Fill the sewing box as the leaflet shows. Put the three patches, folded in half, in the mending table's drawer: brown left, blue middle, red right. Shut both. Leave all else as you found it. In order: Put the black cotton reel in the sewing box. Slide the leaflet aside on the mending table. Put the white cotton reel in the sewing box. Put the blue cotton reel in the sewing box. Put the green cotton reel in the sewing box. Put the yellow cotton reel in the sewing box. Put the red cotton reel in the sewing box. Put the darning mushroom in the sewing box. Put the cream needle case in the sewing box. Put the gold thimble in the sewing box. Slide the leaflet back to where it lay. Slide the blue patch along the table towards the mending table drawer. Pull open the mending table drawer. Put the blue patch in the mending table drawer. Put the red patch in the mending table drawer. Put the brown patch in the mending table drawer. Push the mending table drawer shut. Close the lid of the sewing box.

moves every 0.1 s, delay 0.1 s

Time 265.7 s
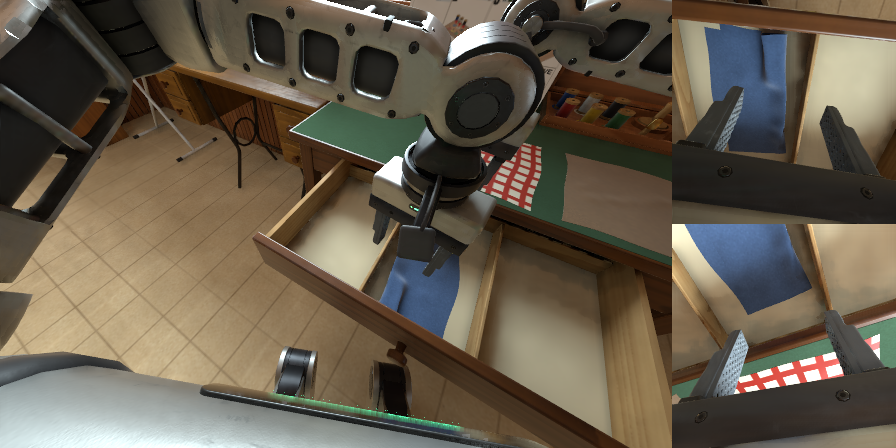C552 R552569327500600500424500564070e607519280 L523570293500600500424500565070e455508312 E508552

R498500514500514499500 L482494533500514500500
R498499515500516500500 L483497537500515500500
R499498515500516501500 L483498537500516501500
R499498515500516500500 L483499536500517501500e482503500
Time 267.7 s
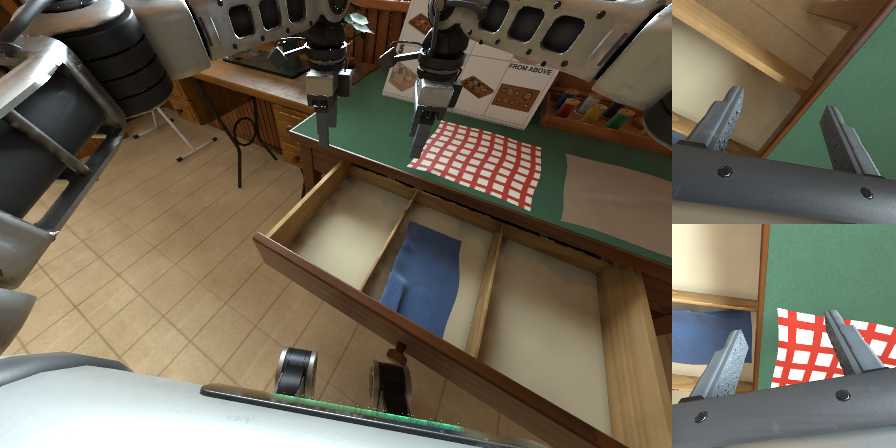C552 R541569356500600500519500598070e581519296 L495569365500600500519500598070e444519315 E508552

hold
hold
B499500496
B499500484
L500500500 B500500468
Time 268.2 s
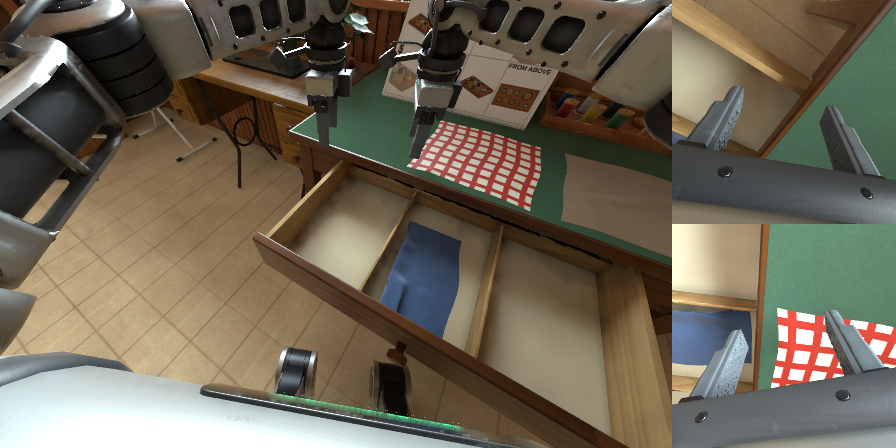C552 R541569356500600500519500598070e581519296 L496569365500600500519500598070e444519314 E508552

R502500500 L502501500 B500500453
B500500442
L502500500 B500500435
B500500432
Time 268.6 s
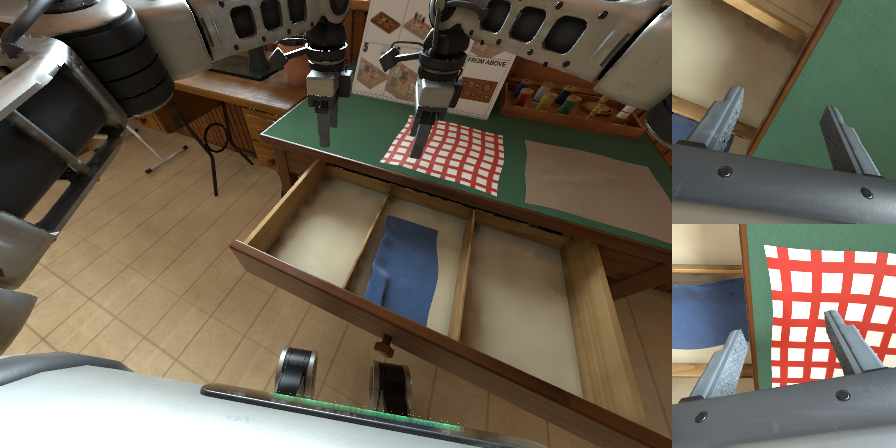C552 R541569356500600500519500598070e583519294 L496569365500600500519500598070e447519316 E508552

R500500500 B500500435
B500500442
B500500454
L499500500 B500500468
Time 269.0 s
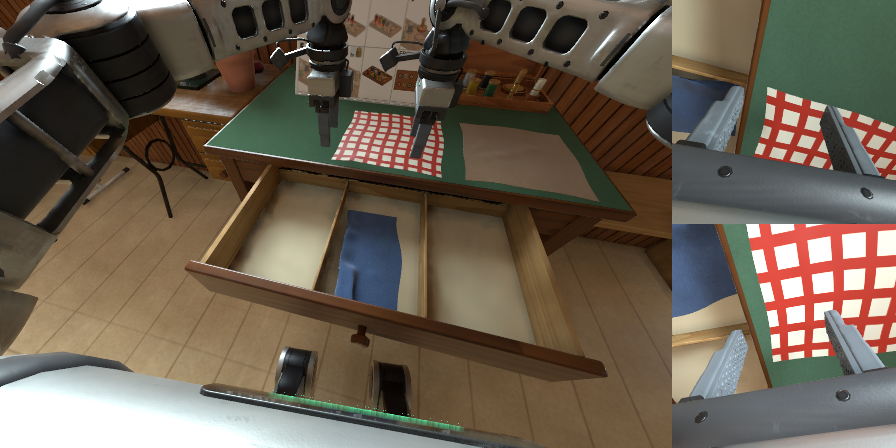C552 R541569356500600500519500598070e581519296 L496569365500600500519500598070e445519315 E508552

R499500500 B500500484
R498500500 L498500500
hold
hold
